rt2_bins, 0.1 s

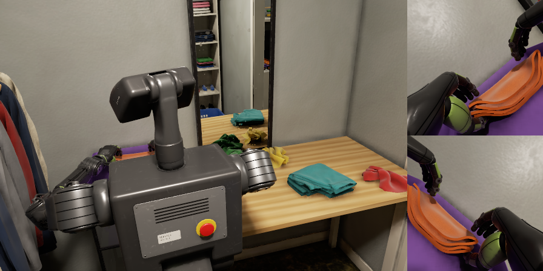R 725 -20 932, 63 18 -75, 72 21 66, 40, tips 15 20 124, 21 75 125, 4 74 125, -12 75 122, -27 77 109. L 738 144 932, 60 -26 -75, -69 31 -66, 40, tips 15 -19 124, 21 -74 125, 4 -74 125, -12 -75 122, -27 -77 109. Base. Camera -608 88 1580, 89 -24 -40, -28 -96 -6

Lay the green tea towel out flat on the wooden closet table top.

0 123 126 128 128 128 128 149 128 128 128 128 128 128 128 128 128 128 128 128 128 128 128 124 131 128 128 128 128 148 128 128 128 128 128 128 128 128 128 128 128 128 128 128 128 128 128 128
